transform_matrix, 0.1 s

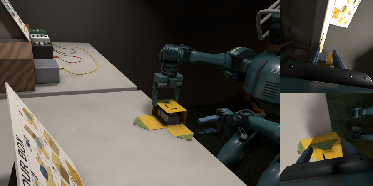R 540 -91 65, 0 0 -100, -100 0 0, 88. L 472 79 29, 99 -10 -6, 7 4 100, 41. Base. Camera 1059 760 474, -40 -85 -36, -92 39 9
right matrix: 0.003 -1.000 0.002 0.540 -1.000 -0.003 0.000 -0.091 0.000 -0.002 -1.000 0.065; gripper: 0.088
left matrix: 0.097 0.068 0.993 0.472 0.994 0.042 -0.100 0.079 -0.048 0.997 -0.064 0.029; gripper: 0.041
base: 0.000 0.000 0.000

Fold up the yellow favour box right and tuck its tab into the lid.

right matrix: 0.003 -1.000 0.001 0.540 -1.000 -0.003 0.001 -0.092 -0.001 -0.001 -1.000 0.065; gripper: 0.086
left matrix: 0.031 0.022 0.999 0.474 0.999 0.015 -0.031 0.072 -0.015 1.000 -0.021 0.016
